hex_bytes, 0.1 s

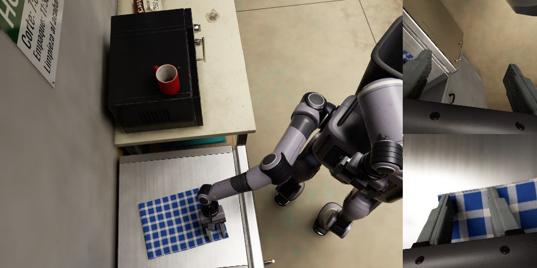R -18 1370 177, 15 81 -57, -96 -1 -26, 45. L 374 930 258, 0 100 0, 77 0 -64, 94. Camera 2242, -5 91 41, 100 6 0

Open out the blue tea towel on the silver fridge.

83F77582D800800800856800800800800800800000
